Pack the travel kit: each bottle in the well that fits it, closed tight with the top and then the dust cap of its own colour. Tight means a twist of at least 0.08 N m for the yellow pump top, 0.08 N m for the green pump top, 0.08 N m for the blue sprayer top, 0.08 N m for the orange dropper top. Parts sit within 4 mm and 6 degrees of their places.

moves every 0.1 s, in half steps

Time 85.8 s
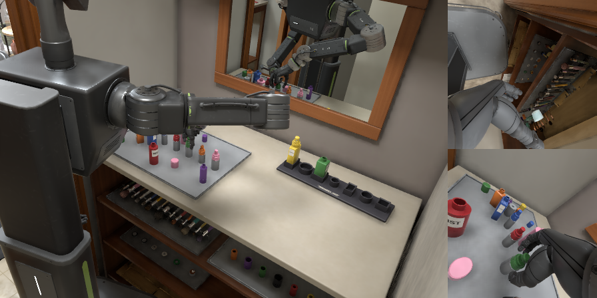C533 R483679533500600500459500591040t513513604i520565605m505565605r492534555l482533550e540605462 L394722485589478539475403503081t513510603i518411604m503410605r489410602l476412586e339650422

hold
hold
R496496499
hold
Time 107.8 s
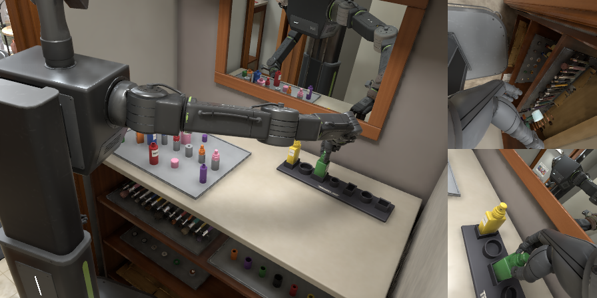C533 R600669512500600500510500599020t513522605i520555606m505555606r492534555l482532550e542606447 L394722485589478539475403502081t513510603i518411604m503410605r489410602l476412586e339650422

R498498499498536499500t500508498i499497499m500498499l500500499
R499500497498572499500t501514496i499494498m500495498r500500497l501500498
R496500499500598500500t501517494i499491497m500493496e504466442 Le500502500
R494500500503606499500t502516495m500492497l501500498
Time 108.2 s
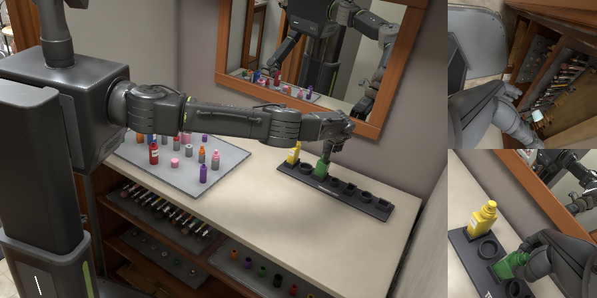C533 R600669511500600498540502592018t512524604i520555605m505555605r492534553l482532549e543603441 L394722485589478539475403502081t513510603i518411604m503410605r489410602l476412586e339650422

R492500504504610499500t502516495i499490497m500491497r500500498l501500498
R496498505503616499500r500500498
R499498504501624498500i498491498m499491497r500500498l500500498
R501496503501630496500
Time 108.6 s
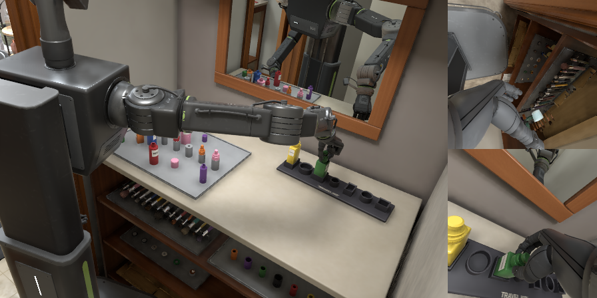C533 R600670512498600499586502551018t512524604i521554605m506554605r492534551l483532546e543600440 L394722485589478539475403502081t513510603i518411604m503410605r489410602l476412586e339650422

R502496501499632496500t503516495r500500498l500500498
R500496500499632496500
R498498499499632497500
R496498499498630499500m500492497r500501498l500501499e474510634
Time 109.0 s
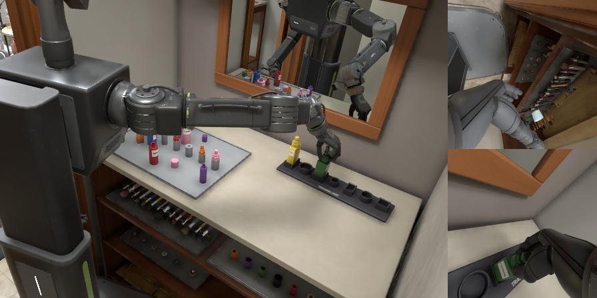C533 R600669512499600501599501489018t512524604i520554606m505554605r492534549l482532545e542600453 L394722485589478539475403502081t513510603i518411604m503410605r489410602l476412586e339650422

R494498498498612499500
R494498500497574501500
R494498500
R494498498497514501500
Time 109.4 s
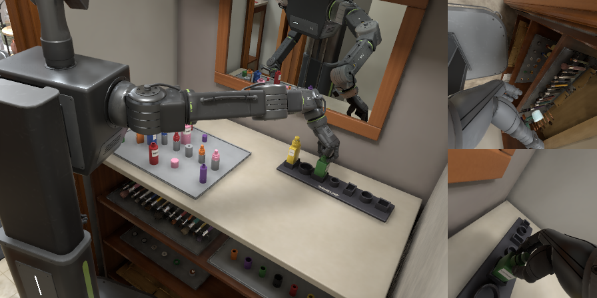C533 R600669512500600501578501437018t513524604i520554606m505554605r492535548l482533544e538602469 L394722485589478539475403503081t513510603i518411604m503410605r489410602l476412586e339650422

R495498496498504499500
hold
hold
R498496499500492500500t502513497i499492498m500494498r500501499l500501500
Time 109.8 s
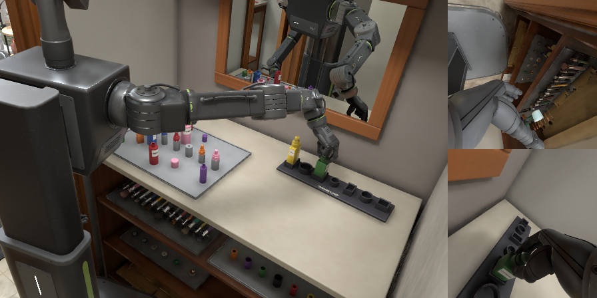C533 R600669512500600500576500435018t513524604i520554606m505554605r492535548l482533544e538602469 L394722485589478539475403503081t513510603i518411604m503410605r489410602l476412586e339650422

R498496499500480500500t501505499i500497499m500498499
R500496500500448500500t500499500i500501500m500501500r500499500l500499500
R499496497500416500500r500499501l500499500
R497496497500390500500t500499500i499502500m500502500
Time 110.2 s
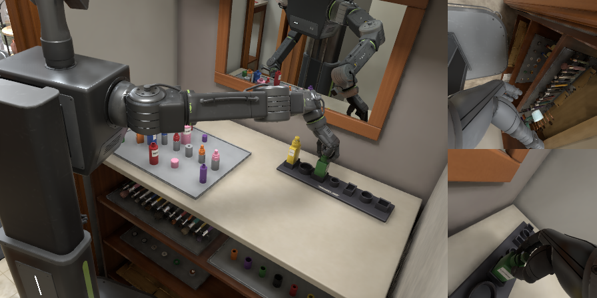C533 R600669512500600499589500454021t513522605i520556606m505555605r492534548l482533544e540600462 L394722485589478539475403503081t513510603i518411604m503410605r489410602l476412586e339650422

R496496499502378501500t499498500i500502500m500502500
R496496501502374501500t499495500i500506500m500506500l500500501
R496498501502374501500t499494500i500506500m500506500r500500502l501500503
R496498499502376501500t500496500r500500504
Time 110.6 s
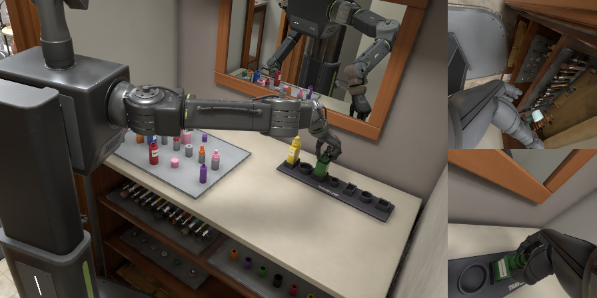C533 R600669512499600499598501520031t512518605i520561606m505561605r492534549l482533545e543600445 L394722485589478539475403502081t513510603i518411604m503410605r489410602l476412586e339650422

R497498497502378501500t500499500r500499504l501500504
R499496497502382501500i500500499r500500502
R501496496503386499500r500500502l500500503
R503494499504388499500
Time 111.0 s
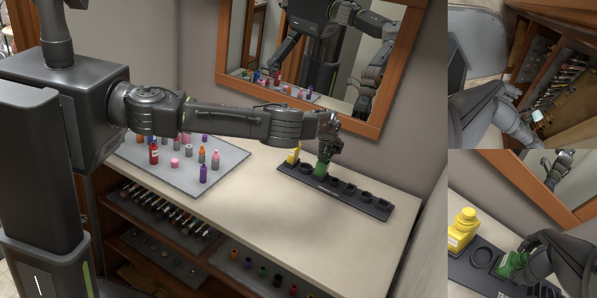C533 R599670512499600497564503577033t512516605i520562605m505562605r492534553l482533549e543601438 L394722485589478539475403502081t513510603i518411604m503410605r489410602l476412586e339650422

R503496499504386499500r500500502
R501494504506402500500
R498494506506436500500r500500502
hold
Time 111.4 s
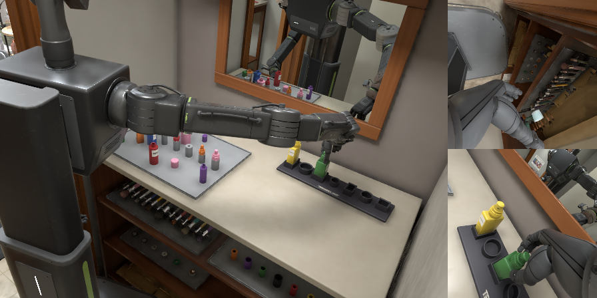C533 R600669512500600499514501599033t512516605i520562605m505562605r492534555l482533550e543605446 L394722485589478539475403503081t513510603i518411604m503410605r489410602l476412586e339650422

hold
hold
hold
Rt500503500i500498500m501497500
